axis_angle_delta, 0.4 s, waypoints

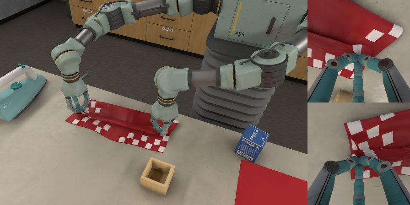R 476 -560 27, -1 2 -100, 56 83 1, 1, tips 0 -8 147, 7 5 148, -7 5 147. L 448 -212 29, 0 -1 -100, -85 52 -1, 0, tips 0 7 146, 7 -5 148, -7 -6 148. Camera 1005 -60 699, -69 -24 -68, -37 93 5

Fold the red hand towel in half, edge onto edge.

right position: -1.0 -0.4 2.8; rotation: -0.92 -0.23 -0.30 0.8; gripper: 3.8; thumb: 0.0 2.8 -2.0; index: -3.4 -2.1 -3.3; middle: 3.4 -2.1 -3.2
left position: -0.3 0.3 2.2; rotation: 0.98 -0.21 0.07 0.6; gripper: 4.1; thumb: 0.0 -2.8 -1.9; index: -3.5 2.1 -3.4; middle: 3.6 2.2 -3.5
